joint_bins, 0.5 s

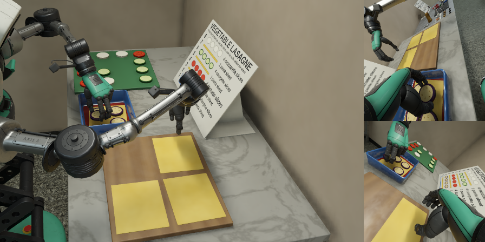R joints 104 37 -73 63 113 -85 -58, 625 -166 109, 0 0 -100, 9 100 0, 56, tips 15 11 124, 21 82 125, 4 82 125, -13 83 122, -28 84 109. L joints 106 52 -85 132 81 -60 25, 407 17 57, 0 0 -100, -51 86 0, 47, tips 15 -14 124, 24 -75 125, 6 -76 125, -10 -42 56, -22 -42 51. Torso joints 159. Base. Camera 317 -1045 771, 28 77 -57, 95 -30 6

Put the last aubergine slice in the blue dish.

127 128 128 128 128 128 127 149 128 128 128 128 128 128 128 128 128 128 128 128 128 128 128 118 127 121 128 113 134 130 84 128 128 128 128 128 128 128 128 128 128 128 128 128 128 128 129 128 128 128
